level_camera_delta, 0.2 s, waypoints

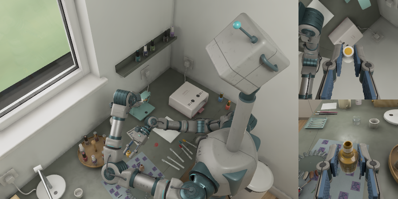R -116 1256 727, -57 25 -78, -81 0 59, 29. L -63 1012 889, 25 77 59, -22 -55 81, 17. Base. Camera 1402, 0 75 66, 100 0 0

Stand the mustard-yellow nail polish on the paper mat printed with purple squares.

R479517461501482500471 L489492497485477473483 B500500500
